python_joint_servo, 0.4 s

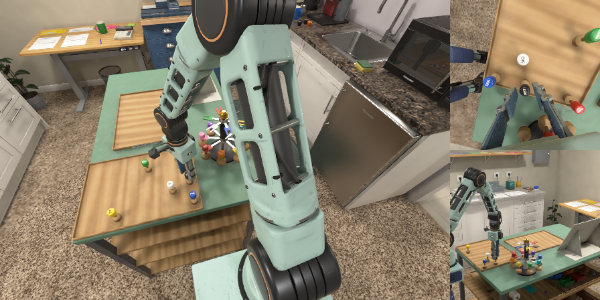R joints -4 32 19 117 -19 34 -86, 433 146 78, 0 0 -100, 85 53 0, 40. Torso joints 432. Base. Head -15 50. Camera -5 115 704, 62 -17 -77, -26 -97 0
arm.servo_j([-0.073, 0.566, 0.329, 2.043, -0.325, 0.585, -1.505])
arm.gripper.move(0.040)
torso.move(0.432)
base.move(0.000, 0.000, 0.000)
head.move(-0.261, 0.872)

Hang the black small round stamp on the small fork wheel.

arm.servo_j([-0.078, 0.571, 0.325, 2.047, -0.330, 0.574, -1.500])
head.move(-0.260, 0.871)
